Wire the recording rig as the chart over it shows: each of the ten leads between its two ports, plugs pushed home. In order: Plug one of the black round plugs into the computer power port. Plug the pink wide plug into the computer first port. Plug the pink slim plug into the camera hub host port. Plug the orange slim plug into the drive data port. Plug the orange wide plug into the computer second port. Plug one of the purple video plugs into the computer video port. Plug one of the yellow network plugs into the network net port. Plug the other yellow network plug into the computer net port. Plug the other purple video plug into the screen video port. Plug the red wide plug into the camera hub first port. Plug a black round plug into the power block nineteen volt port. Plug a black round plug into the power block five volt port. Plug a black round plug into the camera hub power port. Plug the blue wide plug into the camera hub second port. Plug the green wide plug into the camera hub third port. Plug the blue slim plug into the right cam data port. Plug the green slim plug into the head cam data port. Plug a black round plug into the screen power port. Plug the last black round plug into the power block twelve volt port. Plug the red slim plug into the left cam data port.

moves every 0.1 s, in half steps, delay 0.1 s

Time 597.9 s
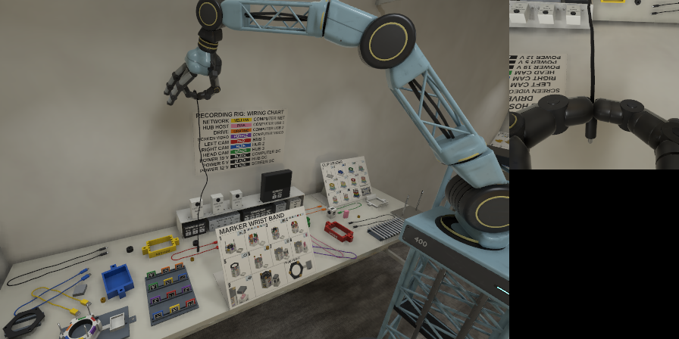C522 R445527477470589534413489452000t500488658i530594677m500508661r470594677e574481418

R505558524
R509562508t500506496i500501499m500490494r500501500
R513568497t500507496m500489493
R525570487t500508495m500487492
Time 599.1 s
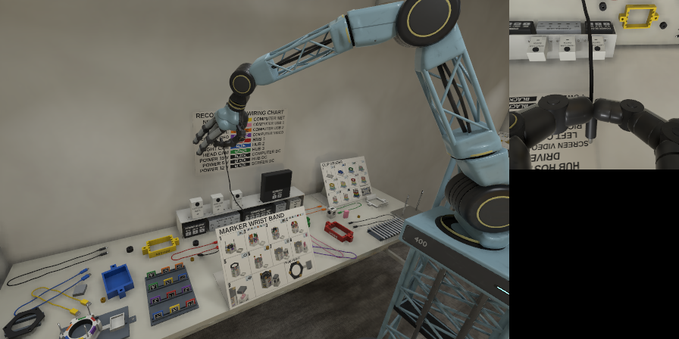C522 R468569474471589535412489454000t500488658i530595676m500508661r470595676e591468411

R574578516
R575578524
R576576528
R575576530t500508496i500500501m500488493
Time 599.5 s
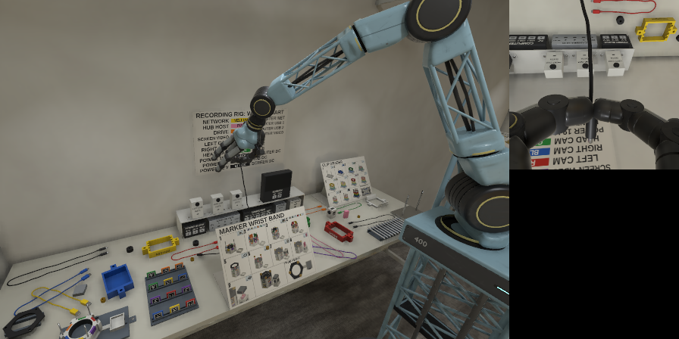C522 R486588478471589535412489454000t500488658i530594676m500508661r470594677e595465412

R573578530t500507496m500489494
R573578532t500505497m500492495
R575578532
R575576532t500506496m500491494
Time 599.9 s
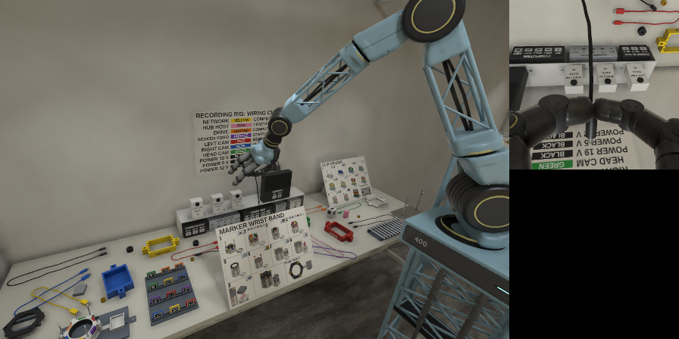C522 R500603484471589534412489454000t500488659i530594677m500508661r470594677e596466415

R573576534t500505497m500491495
R570576537i500500499
R565576540
R558576545
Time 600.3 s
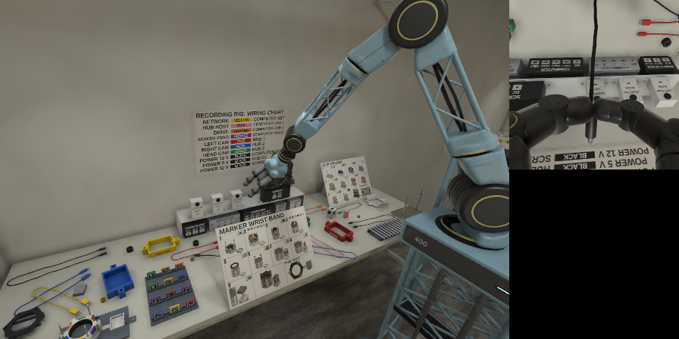C522 R518622492471589534412489454000t500488659i530594677m500508661r470594677e593469422

R550574552
R538572563
R523568574t500506496i500501500r500501500
R506568579
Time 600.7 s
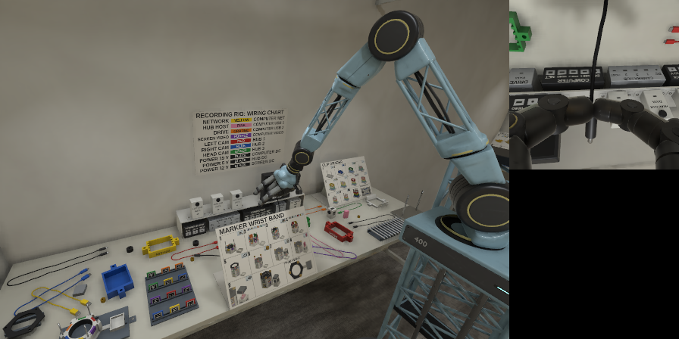C522 R528638503471589534412489455000t500488659i530594676m500508661r470594677e587477435

R488570575t500507496m500489494
R474574566500498500500t500508495m500488492
R462578553498498500500m500486491
R455580539491498496500t500510494m500485490
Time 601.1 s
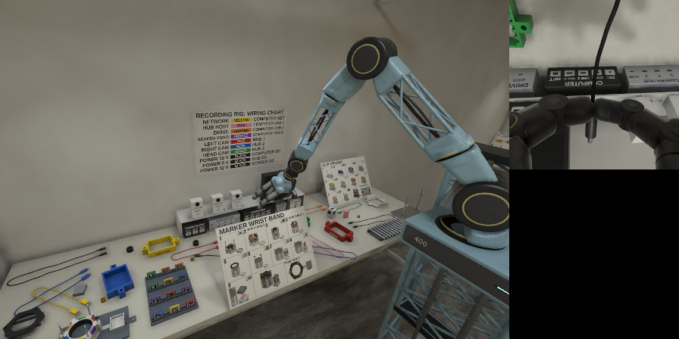C522 R526653519471590534412489454000t500488659i530595676m500508661r470595676e582490452

R449578528485496493500t500510493m500483489
R446576521477492491500e523586605
R444574515471490490500e525598603
R445572511468490487500e514606589
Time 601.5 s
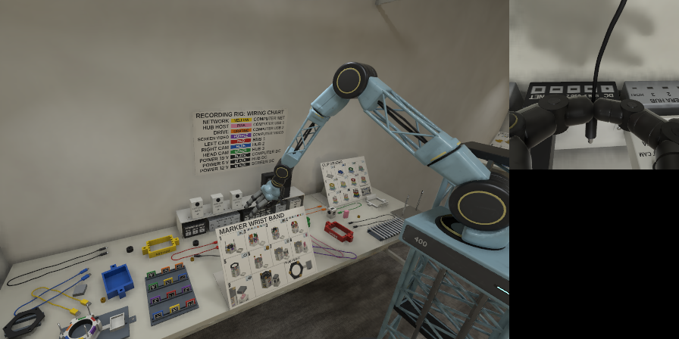C522 R516671526476594523413489453000t500488659i530595676m500508661r470595676e581508471

R449570510468490487500e494612566
R451572508470490487500m500484490r500499500e477616542
R459572508475492491500t500510494e471616529
R468572507481494494500t500508495i500499501m500487492
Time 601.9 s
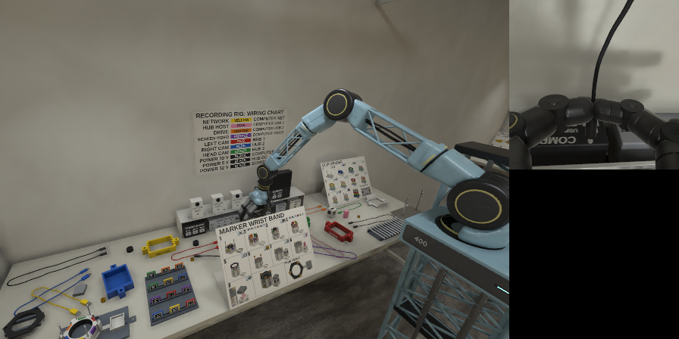C522 R506684528484599502415488449000t500488659i530595676m500508661r470595677e579532485

R480562508489496496500
R490550510t500506496m500490494
R494530507t500505497m500491495
hold
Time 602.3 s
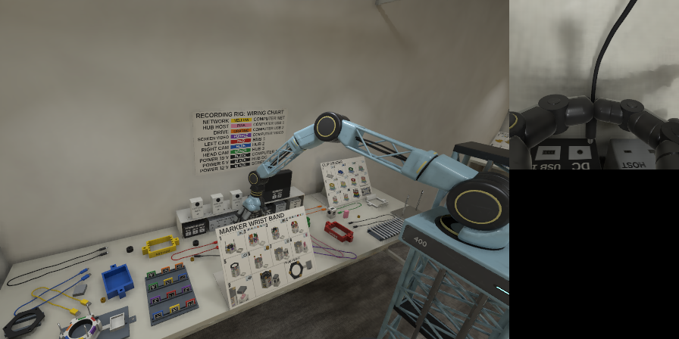C522 R500700530490599489416486447000t500488659i530594677m500508661r470594677e575552488

R502500500
hold
hold
hold
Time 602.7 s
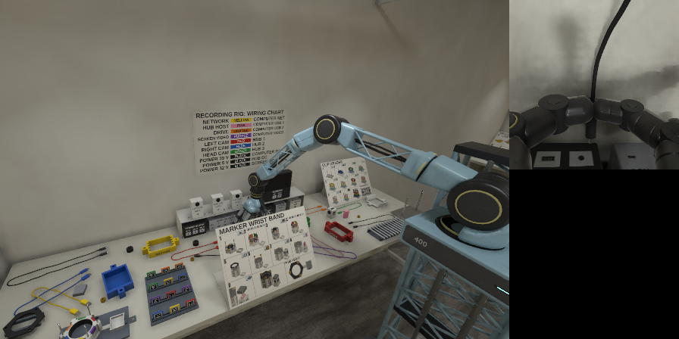C522 R500702530490599490416486448000t500488659i530594677m500508661r470594677e575553489

hold
hold
R501500504
R502500511
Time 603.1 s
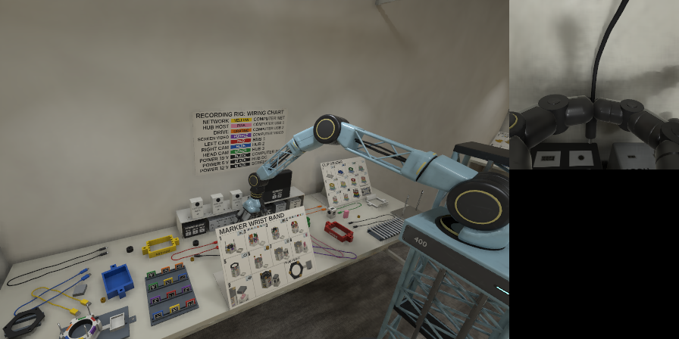C522 R500702530490599490416486448000t500488659i530594677m500508661r470594677e575553489

R503500513
R503500513
hold
hold
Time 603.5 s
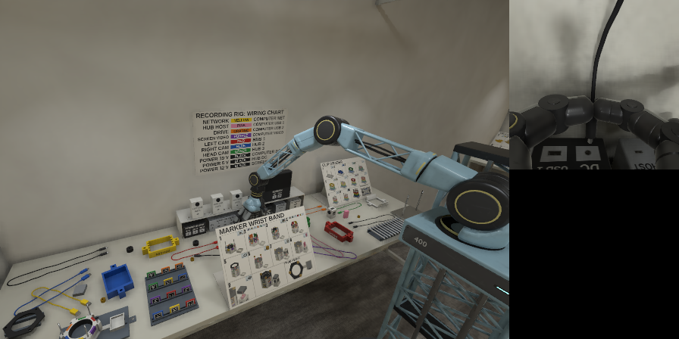C522 R501702533490599490416486448000t500488659i530594677m500508661r470594677e576554489

hold
hold
R500498502
R499498506
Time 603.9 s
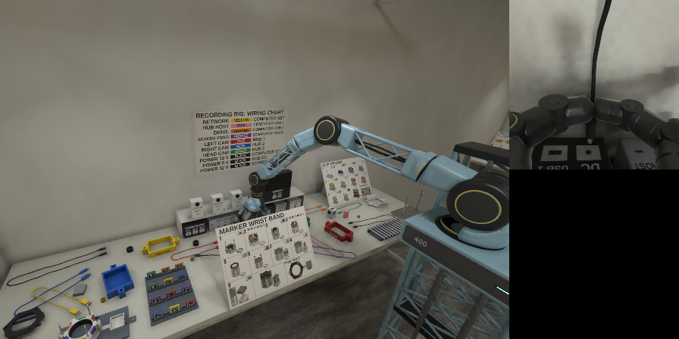C522 R501702533490599490416486448000t500488659i530594677m500508661r470594677e576554490

R496498509
R496500507
R497500505
R497500503
